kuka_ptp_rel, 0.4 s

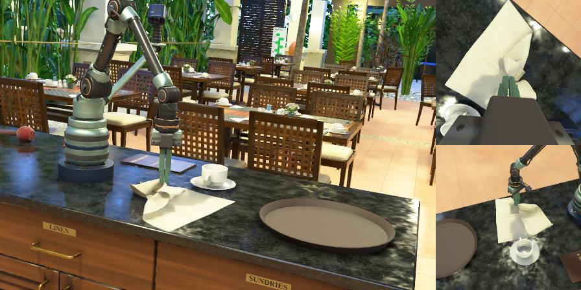R joints 20 20 119 40 42, 347 -126 82, 1 0 -100, -88 -47 -1, 2. Camera 968 -1354 492, -35 91 -21, 92 37 8

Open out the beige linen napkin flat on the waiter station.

PTP_REL {A1 -0.22, A2 0.59, A3 -0.42, A4 -0.12, A5 0.21}
GRIP(6.0)
